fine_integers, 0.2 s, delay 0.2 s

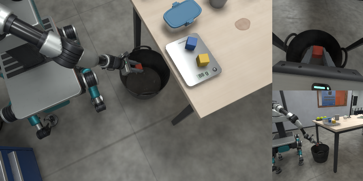R 198 553 340, 12 68 -72, 99 -17 0, 39. Camera 676 301 1520, -28 13 -95, 43 90 0
19763,55295,33969,-19403,-16374,-7823,3902

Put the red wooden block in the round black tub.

19754,55285,29541,-19400,-16367,-7831,25
